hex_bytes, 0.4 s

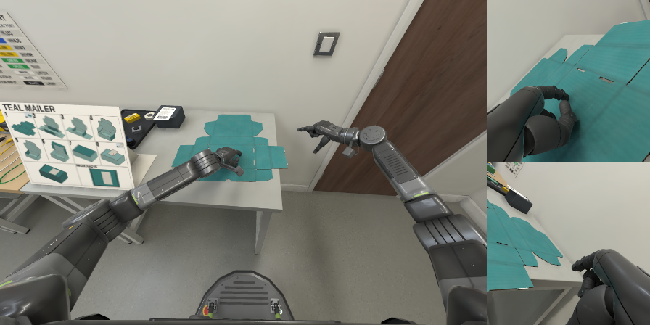R 271 453 531, -37 85 38, -59 -53 61, 72, tips 15 -12 123, 15 106 124, 6 44 75, -10 40 67, -21 39 59. L -51 538 459, 8 97 22, -34 23 -91, 0, tips 33 -78 95, 28 -112 120, 6 -40 64, -10 -38 59, -22 -37 55. Base. Camera 1383, 0 75 67, 100 0 0

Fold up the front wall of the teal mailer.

80080080080080080040A8008008008008008008008008008008008008008008008D98977DE800800800FFF80080080080981A811800800800800800800800800800800800800
